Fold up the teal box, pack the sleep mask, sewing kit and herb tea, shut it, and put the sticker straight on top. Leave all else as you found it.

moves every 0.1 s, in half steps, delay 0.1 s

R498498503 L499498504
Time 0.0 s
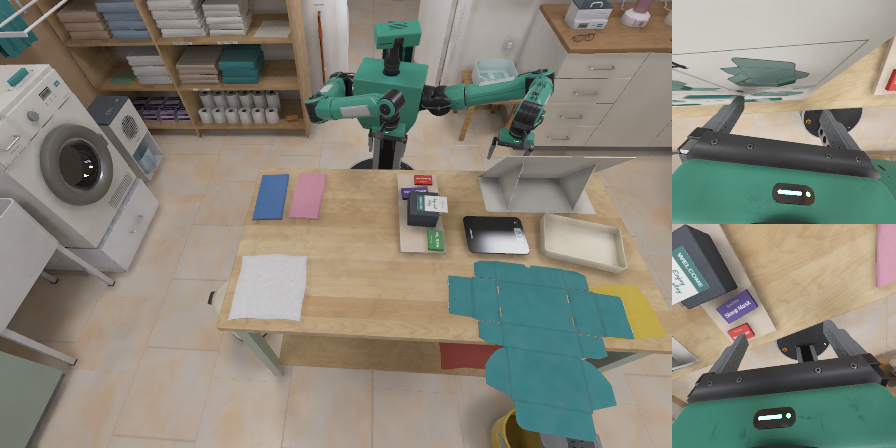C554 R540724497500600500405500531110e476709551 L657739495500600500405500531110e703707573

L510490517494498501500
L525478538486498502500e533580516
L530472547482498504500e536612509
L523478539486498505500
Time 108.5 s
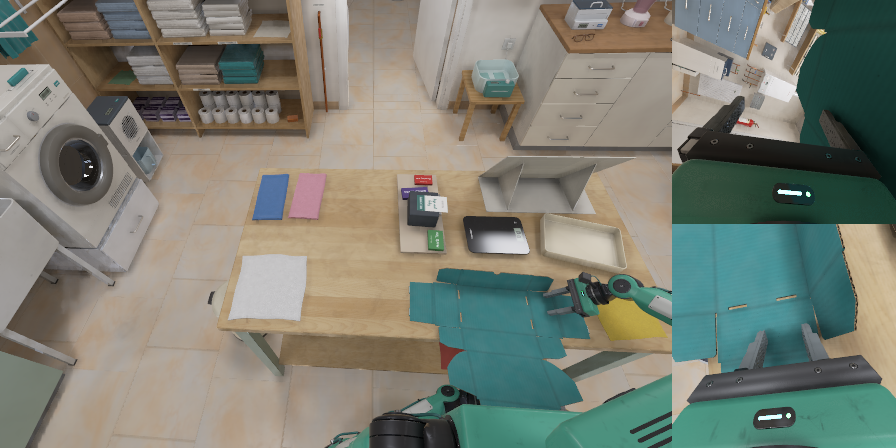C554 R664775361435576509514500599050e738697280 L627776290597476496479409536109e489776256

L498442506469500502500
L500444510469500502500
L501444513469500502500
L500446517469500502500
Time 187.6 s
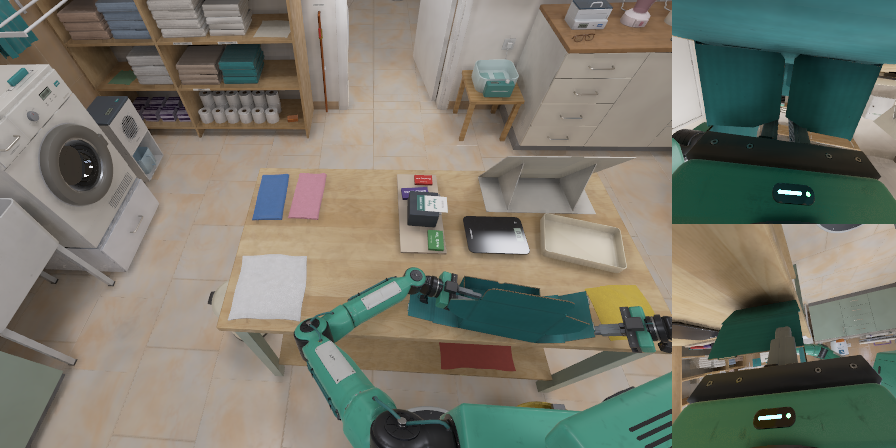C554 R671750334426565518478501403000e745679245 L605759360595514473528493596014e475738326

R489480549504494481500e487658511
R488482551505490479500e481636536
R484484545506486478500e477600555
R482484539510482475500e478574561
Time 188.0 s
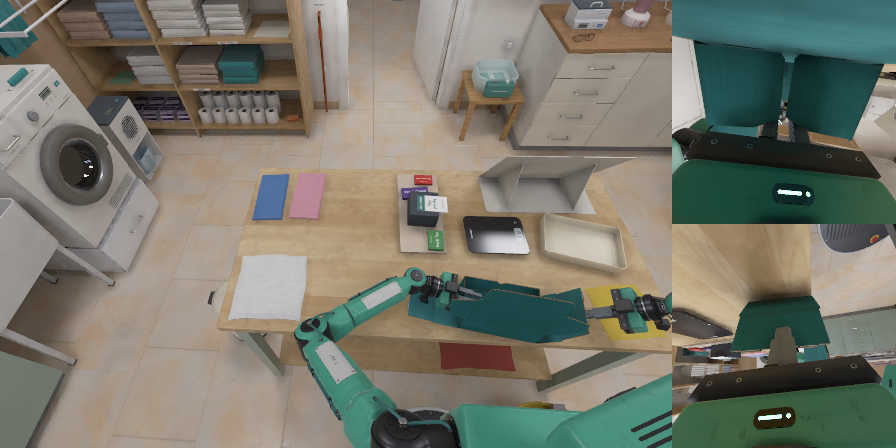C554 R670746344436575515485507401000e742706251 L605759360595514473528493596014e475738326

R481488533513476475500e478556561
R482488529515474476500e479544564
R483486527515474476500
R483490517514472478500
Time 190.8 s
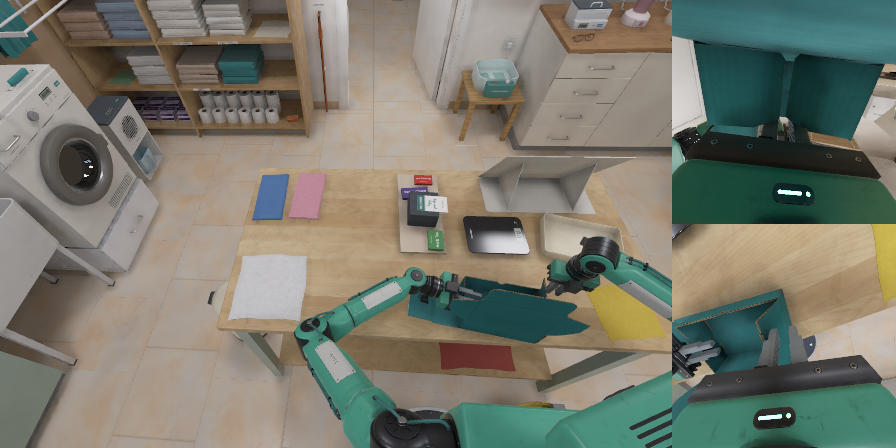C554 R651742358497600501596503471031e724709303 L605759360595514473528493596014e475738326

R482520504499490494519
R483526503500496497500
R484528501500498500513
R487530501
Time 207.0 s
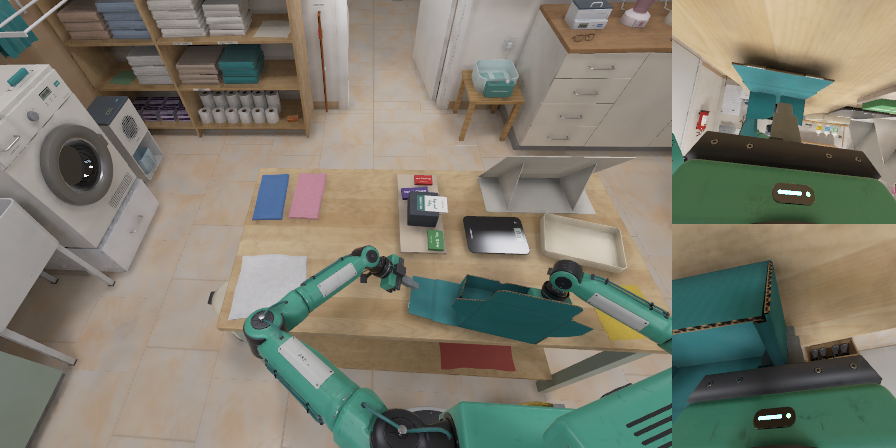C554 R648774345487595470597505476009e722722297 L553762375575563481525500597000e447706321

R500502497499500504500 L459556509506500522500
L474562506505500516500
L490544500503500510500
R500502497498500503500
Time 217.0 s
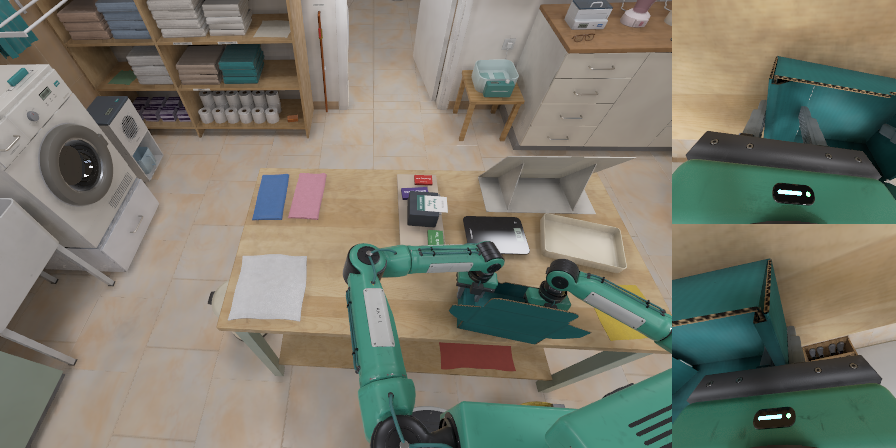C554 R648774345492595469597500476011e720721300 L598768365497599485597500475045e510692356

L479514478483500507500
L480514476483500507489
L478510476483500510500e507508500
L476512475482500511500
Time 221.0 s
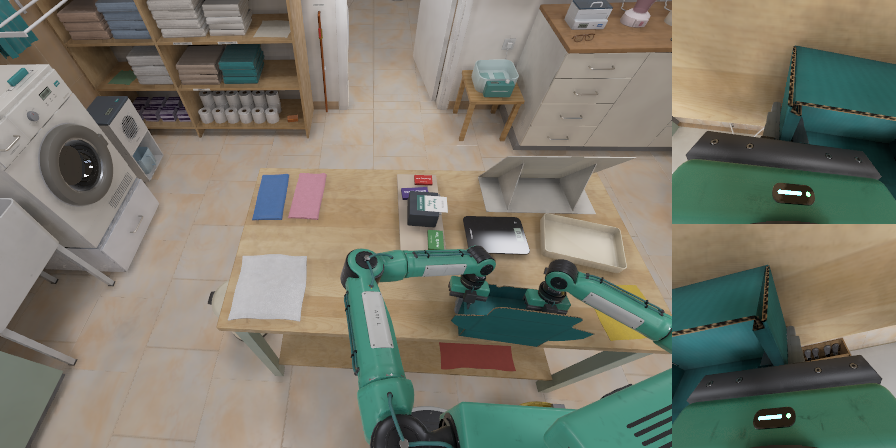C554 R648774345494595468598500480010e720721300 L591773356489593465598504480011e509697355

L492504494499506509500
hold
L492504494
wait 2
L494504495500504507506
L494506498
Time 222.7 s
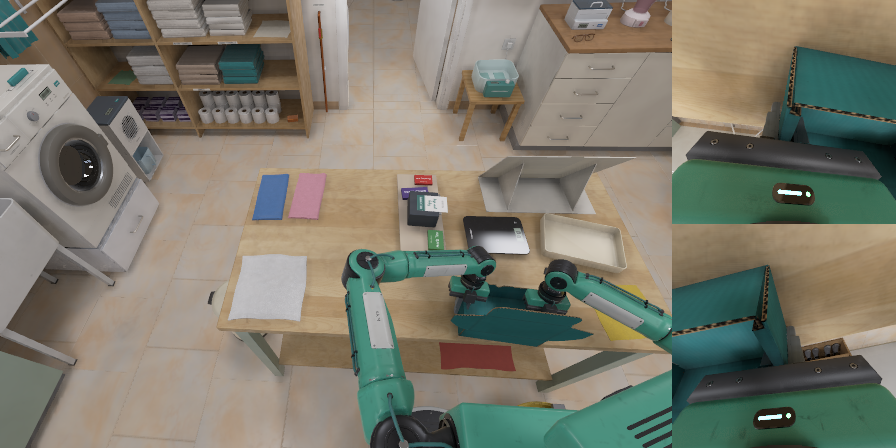C554 R648774345494595468598499480010e720721300 L591773356489593465598504480012e510697355

L495526494
L495528494494504508500
L493528493
L493530493491502509500
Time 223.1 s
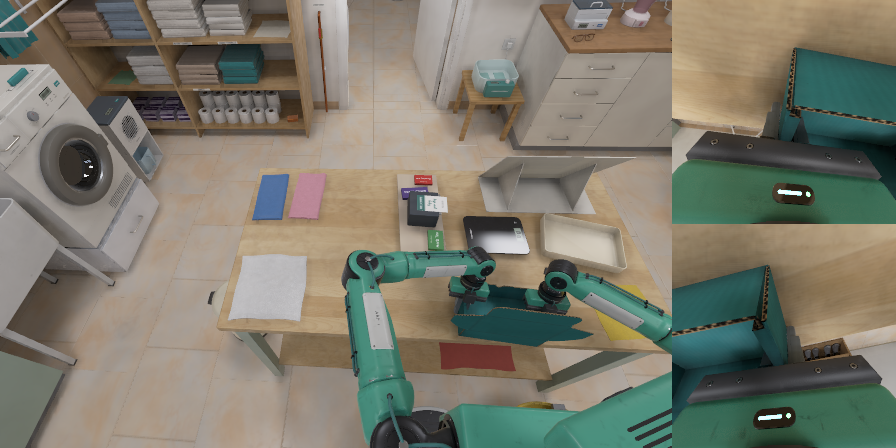C554 R648774345494595468598499480010e720721300 L591774356489593466598504480012e510698355

L494534491
L494536491489502509500
hold
hold
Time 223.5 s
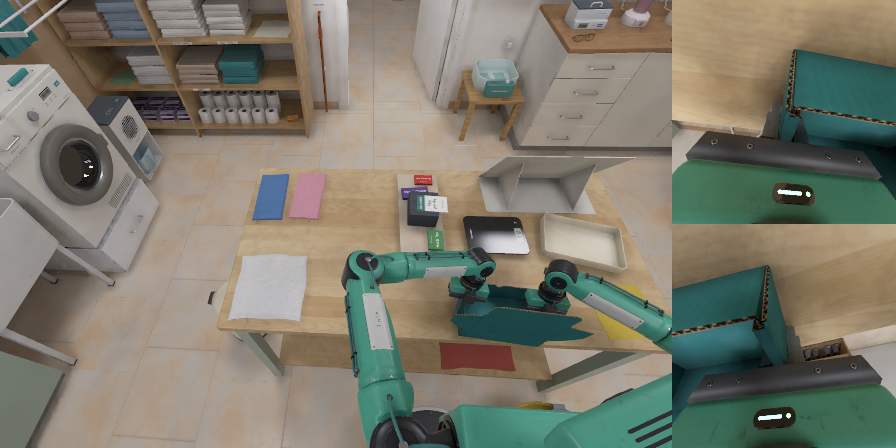C554 R648774345494595468598499480010e720721300 L591774356489594467598504480012e510698355

hold
hold
hold
L494526491488504506490
L497518490489504502500
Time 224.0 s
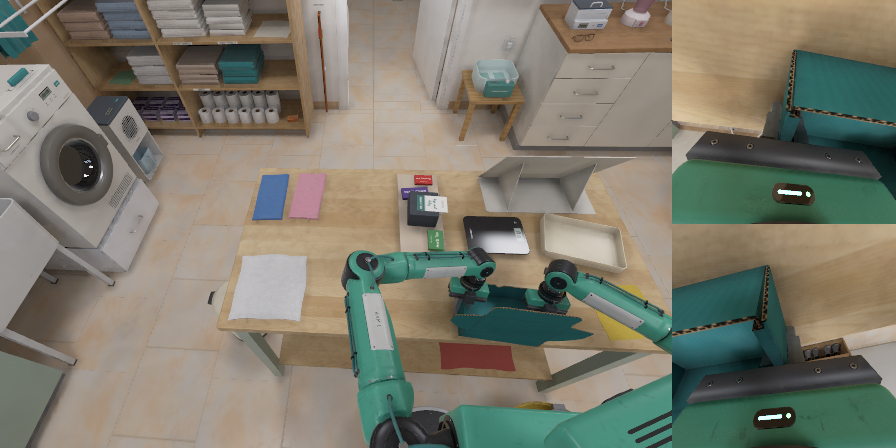C554 R648774345494595468598499480010e720722300 L591774357489594468598504480012e509698355

L498512493493502500500
R498504499497504500526 L498506493494500501500
L499502494497500500500
L499500494
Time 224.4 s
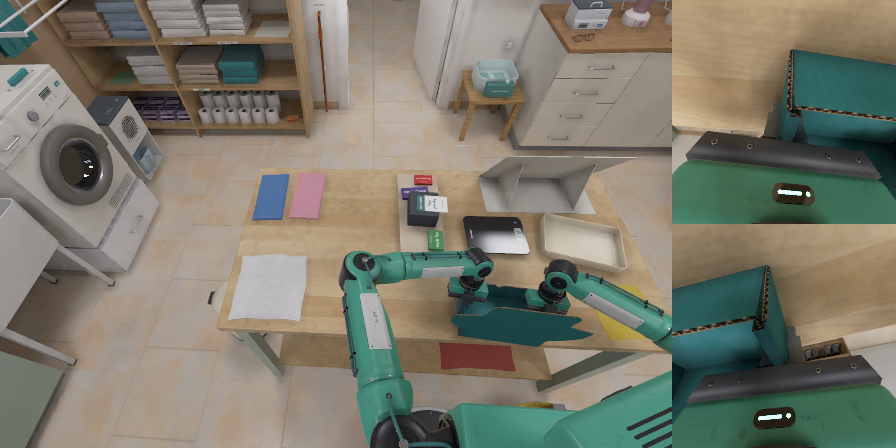C554 R648774345494595468598499479022e720722300 L591774357493594467598500478010e507698355

hold
R500496500 L498500496499502502500
R502470507
R504438518
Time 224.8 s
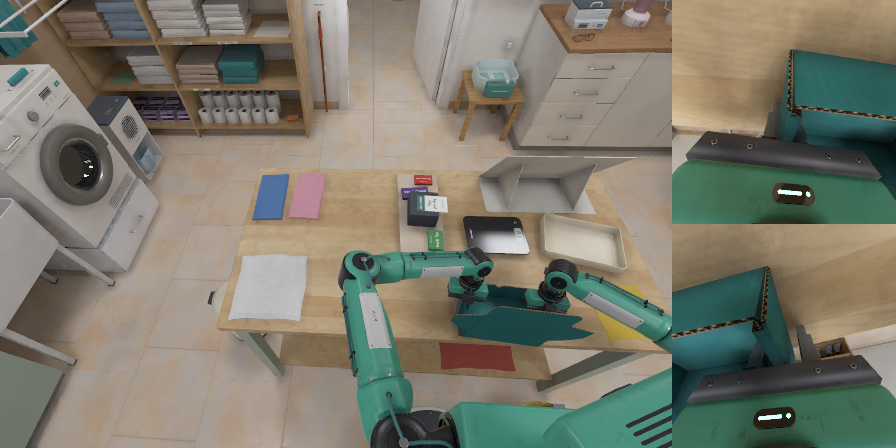C554 R648774345494595468598499479036e720721300 L591774356493594467598500479010e507698355

R505420524e500462524
R504418525500500500504e503440530
R508420523503500500500e508426526
R515422521506500499500e513434517
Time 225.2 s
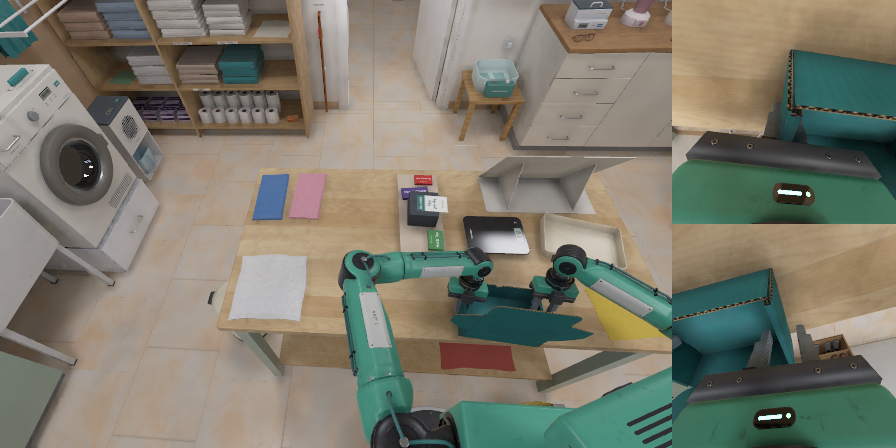C554 R649760350493594468598500478040e721713304 L591774356493594467598500478010e507698355

R524426515508500499500e515452503
R532426511511500498504e520454493 L498502496499500502500
R536424509514500498500e519452487
R535426506515500496500e519456484
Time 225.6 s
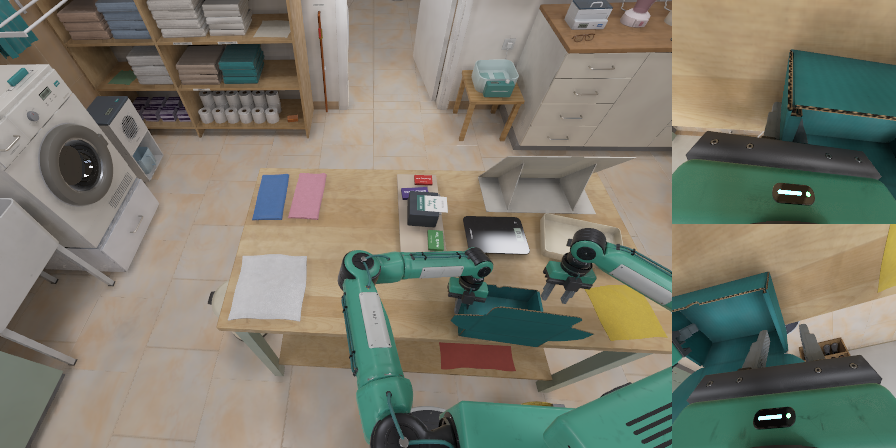C554 R655741354494597475598500478044e726698304 L591774356493594467598500478010e507698355

R536430501515500496500e522448479
R538434495515500496504e526448472
R542436486518500496500
R546438477518500496500
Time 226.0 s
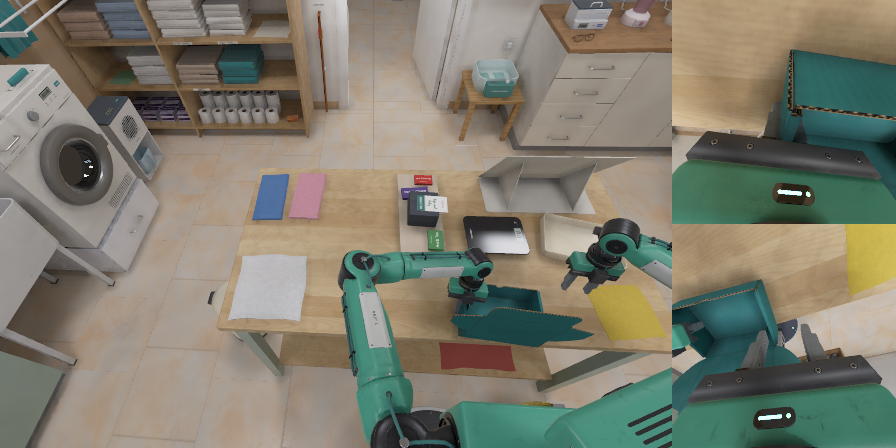C554 R663727354497599486598500478048e732688297 L591774356493594467598500479010e507698355

R547440473518500496500
R543442475518500496500
R526464484
R507488493504500498505
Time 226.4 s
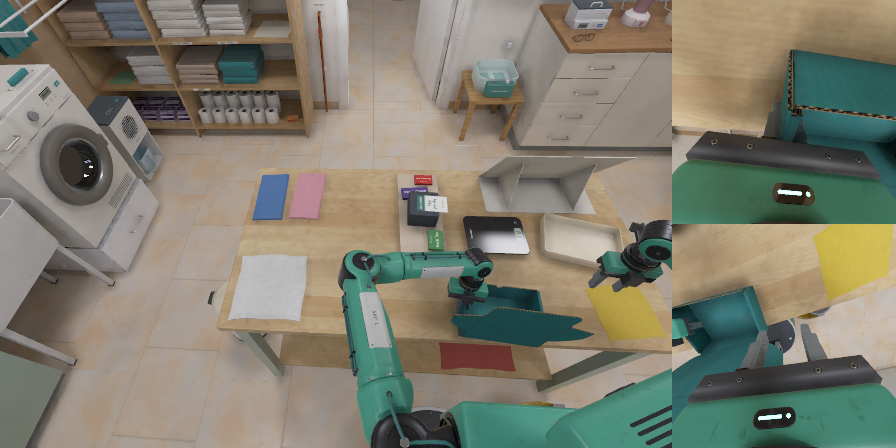C554 R673715349500600500598500478048e737684286 L591774356493594467598500479010e507698355

R498498499
R498498499500500500497
hold
hold
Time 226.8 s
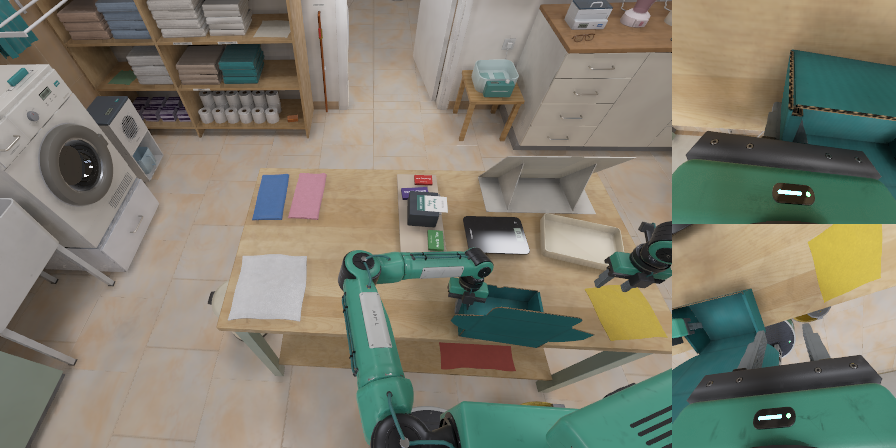C554 R674714349500600500598500478050e738684286 L591774356493594467598500479009e507698355

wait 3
R496498499
R494498498
hold
hold
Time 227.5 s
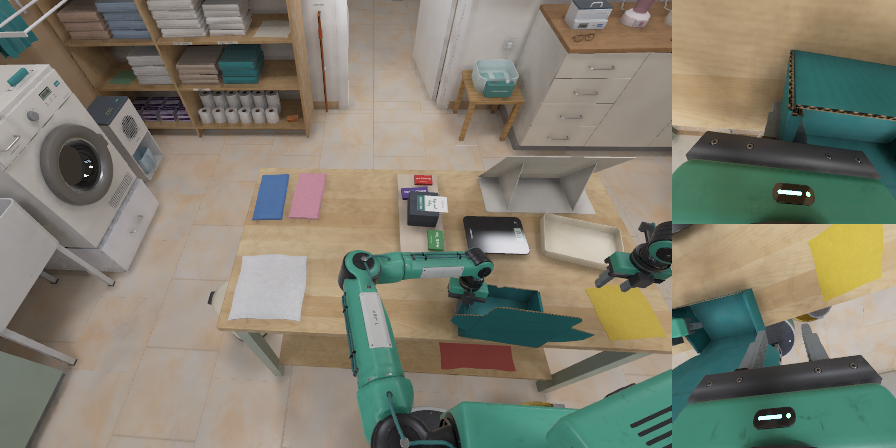C554 R673714349500600500598500478050e737684286 L591774356493594467598500479009e507698355

R498498499
L498500499
L498494499
L496484499
L492472497
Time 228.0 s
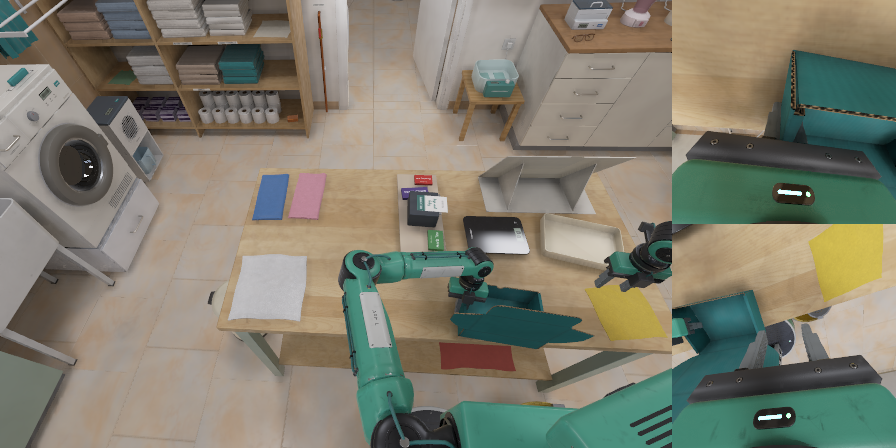C554 R674714349500600500598500478050e737684286 L591774356493594467598500478009e507698355

L485462494500498500500
L475460494501494498500
L462462495498494499500
L452470495498494499500
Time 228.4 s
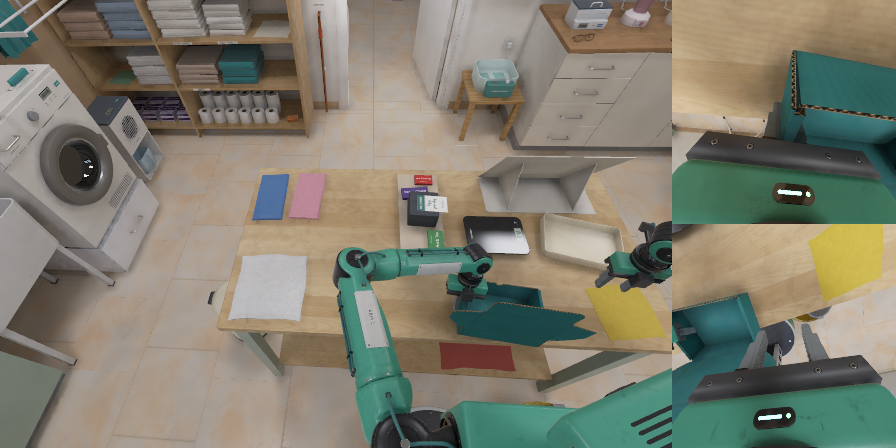C554 R674714349500600500598500478050e737684286 L586766355493594467598500481009e501693355

L449480495500494500500
L466492495500496500500
hold
L500498497
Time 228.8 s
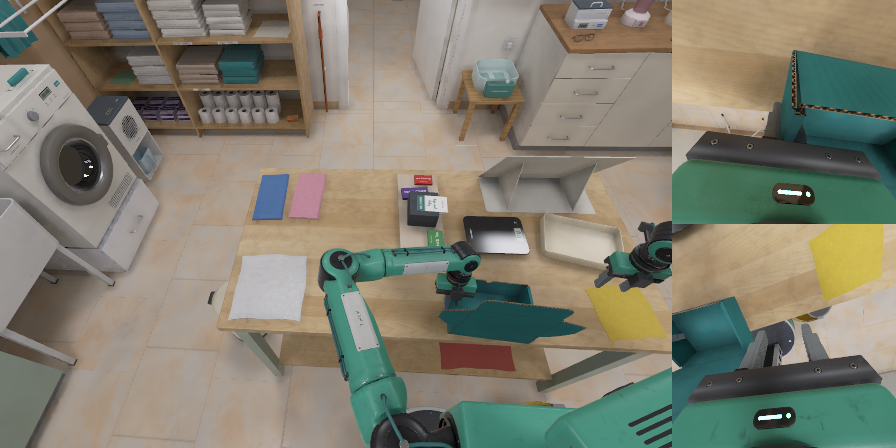C554 R673714349500600500598500478050e737684286 L579763355494594466599500484009e494692353

hold
B500501500
B502507500
B507518500
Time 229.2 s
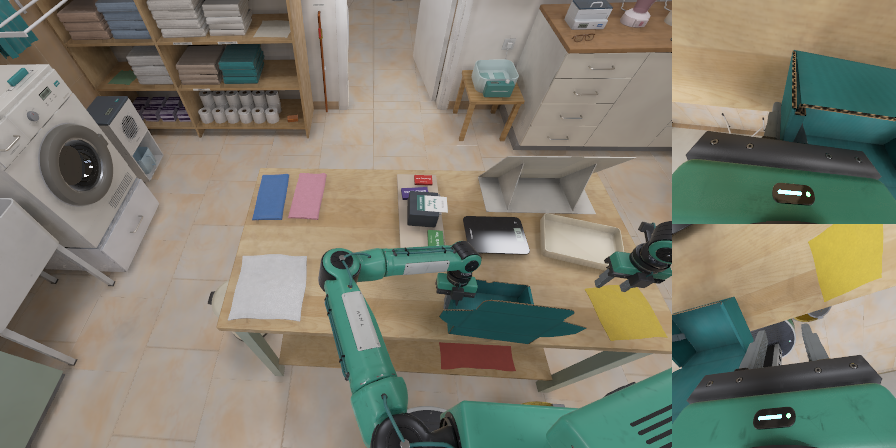C554 R673714349500600500598500478050e736684286 L579763355494594467599501484009e493692353

B512531500
B516543500
L490500503498498496500 B519552500
B521557500
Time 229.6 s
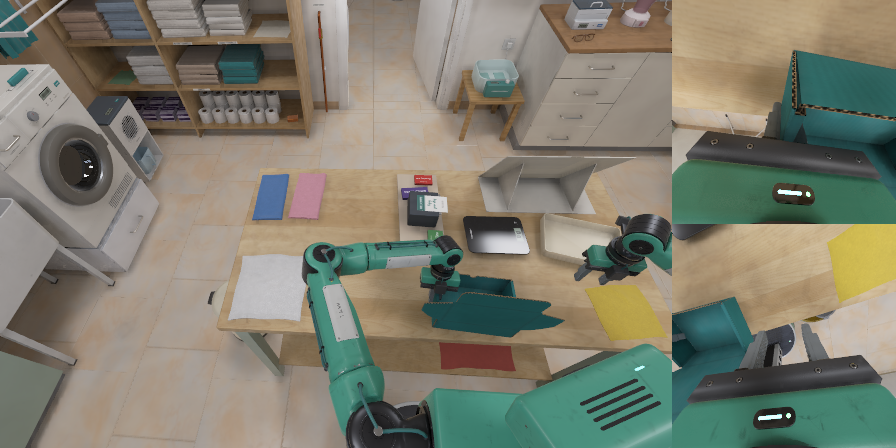C554 R659714356500600500598500478050e725684292 L565763362494594466599501484009e482692358

B521559500
B521558500
B519553500
B516544500
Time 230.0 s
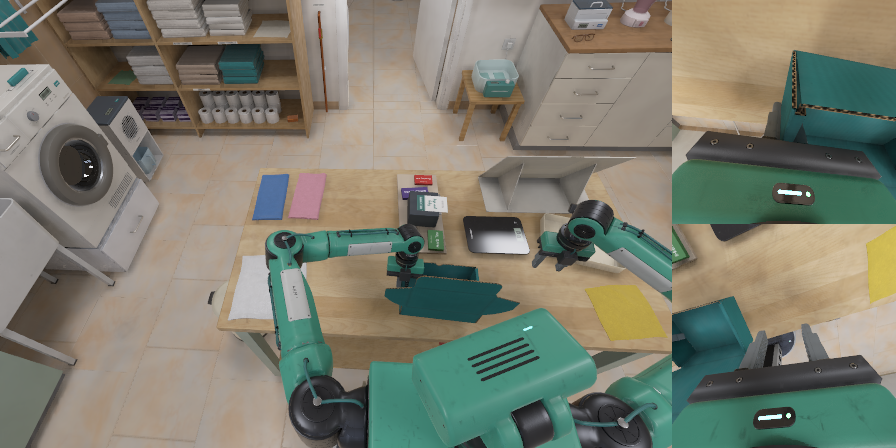C554 R632714368500600500598500478050e697684304 L538763374495594466599499485009e453692371

B512534500
R504500495500500500500 B508522500
R506500495
hold
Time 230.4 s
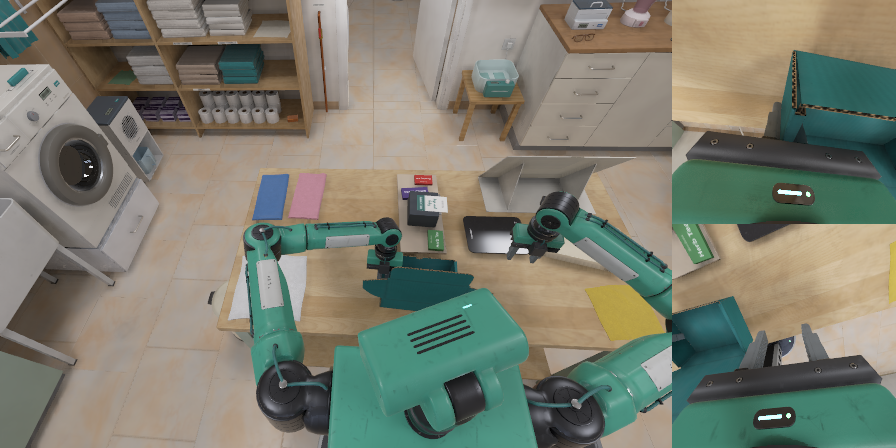C554 R622714372501600500598499478050e687684309 L528763378495594466599499485009e443692376

hold
hold
L496500499500500500500
hold
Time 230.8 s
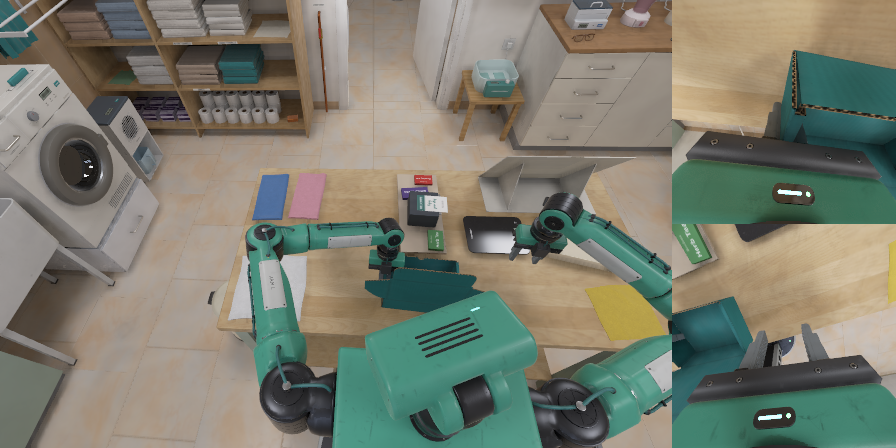C554 R623714372500600500598500478050e687684309 L529763378495594466599500484009e443692376

hold
hold
L494498498
L465498507501498498500
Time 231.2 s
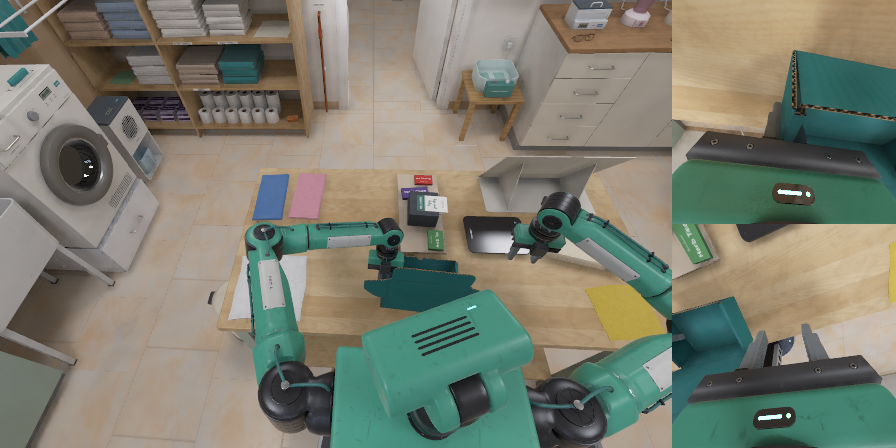C554 R623714372500600500598500478050e687684309 L529763378494594466599500484009e443692376

L434496516
L419496520501496498500
L419498520
L421500520500496500500e443490476
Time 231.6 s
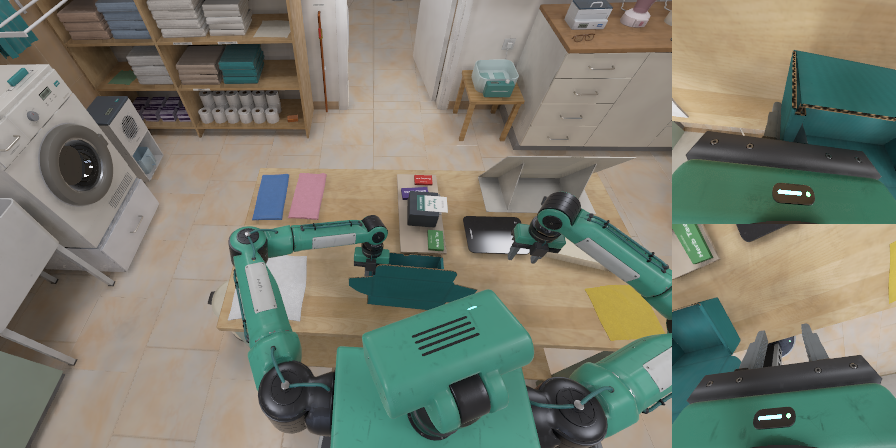C554 R623714372500600500598500478050e687684309 L516763382496594467599500487009e433691373

L423500521500496500500
L429498533501496498500
L435500545
L441502554500498500500
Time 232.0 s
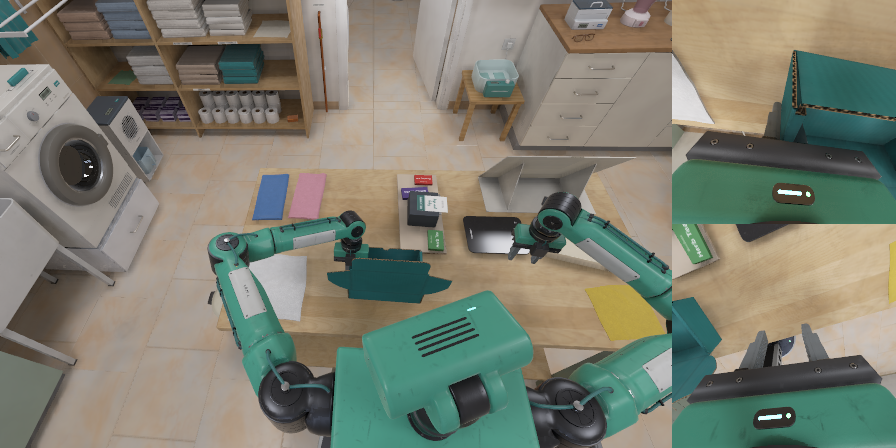C554 R623714372500600500598500478050e687684309 L499763389497594467599499489009e420690366

L443502558500496500500
L446502560
L449504560e502496501
L463506565502498501500
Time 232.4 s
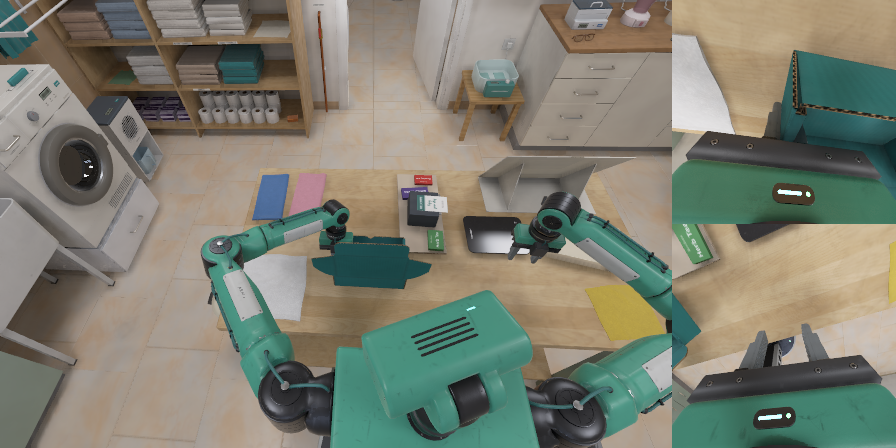C554 R623714372500600500598500478050e687684309 L488765402498594466600499491009e417690365

L478506571
L490510575
L495510578
L498512578
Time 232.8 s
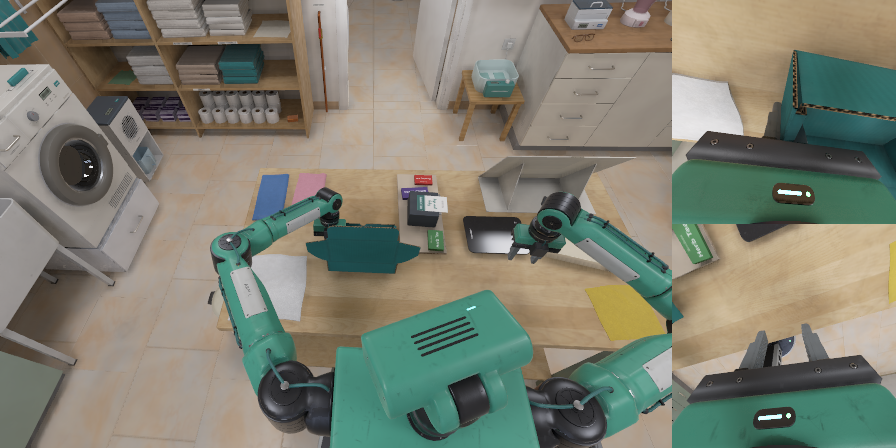C554 R623714372500600500598500478050e687684309 L484767419498594467600500492009e426691369

L499514576e570510529
L502518576
L504522570
L504522545
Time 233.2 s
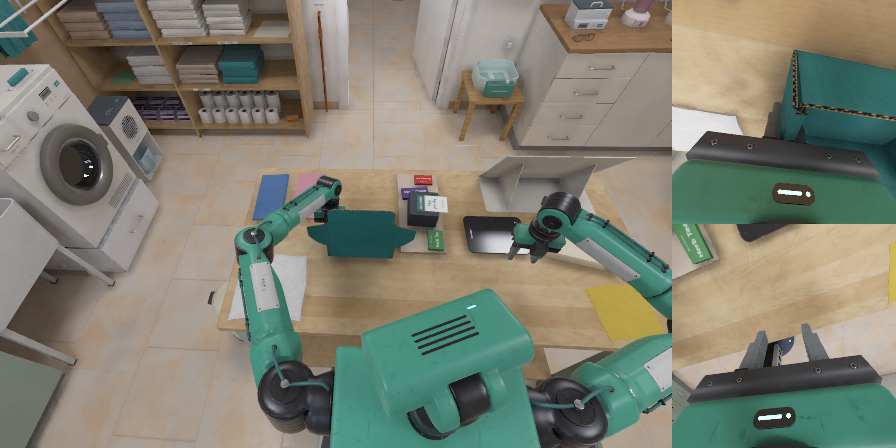C554 R623714372500600500598500478050e687683309 L485771435498594466600500492009e441695375

L502516521
L501510506
L500506500
L500504497
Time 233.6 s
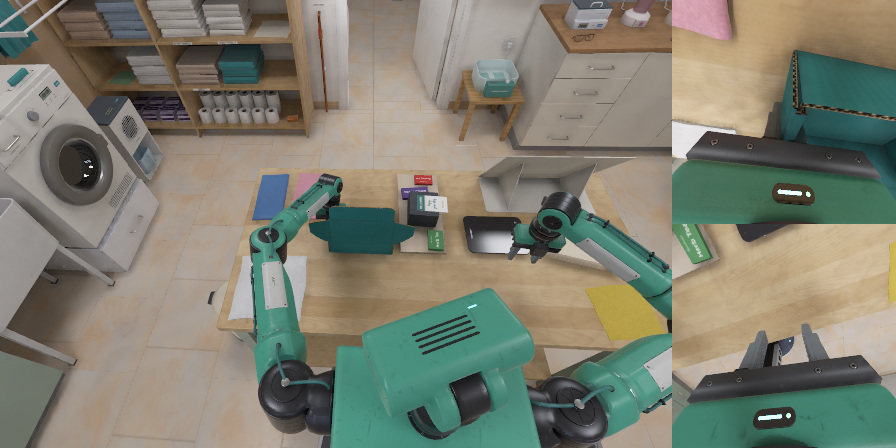C554 R623714372500600500598500478050e687683309 L485774438497594467600500492009e446697376

L500502497
hold
L500500497
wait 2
L498500496500500500527
hold
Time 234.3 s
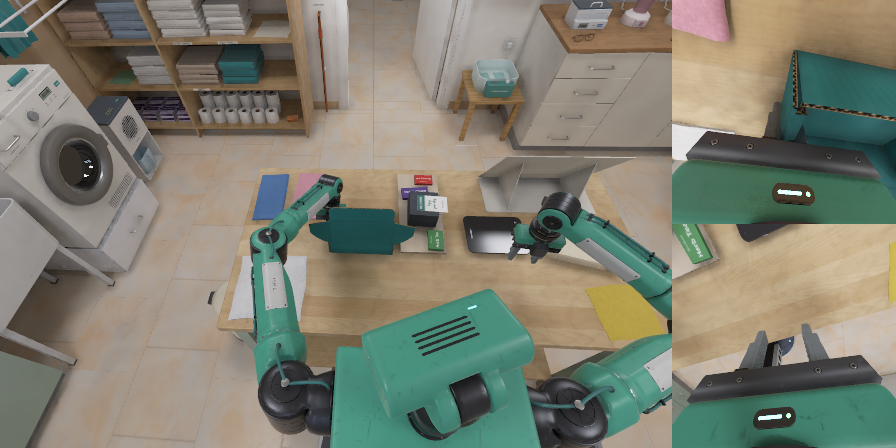C554 R623714372500600500598500478050e687683309 L485774438498595468600500492009e445697376

L498500496497500500500
hold
L500500497
hold
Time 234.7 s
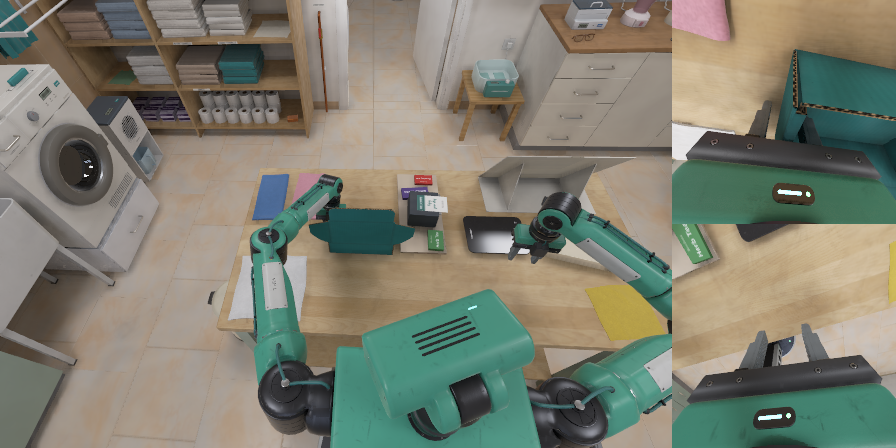C554 R623714372500600500598500478050e687683309 L485774438498595468600500492036e445697376

L498480496500500500500
L496444495502500501500
L496412495503500500500e476452500
L495400494503498500500e477446501
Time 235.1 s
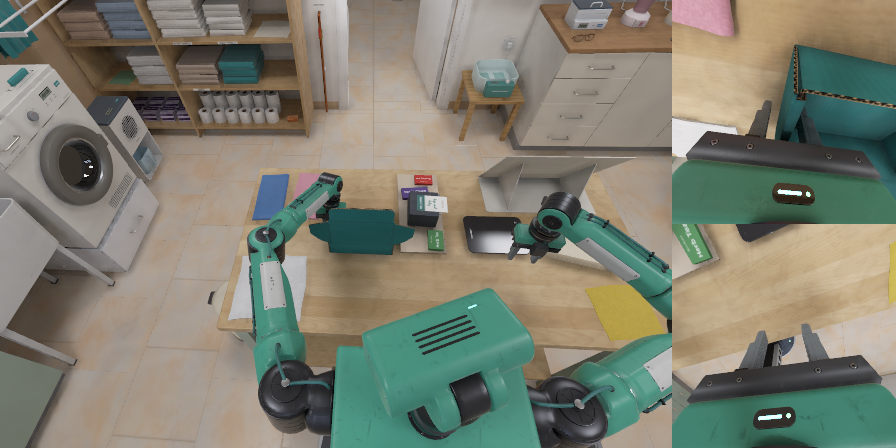C554 R623714372500600500598500478050e687684309 L485767438497595469600500492036e441691375

L483406493506498499506e468450494
L465420494510500500500
L445430494513500499500
L433436493514500498500
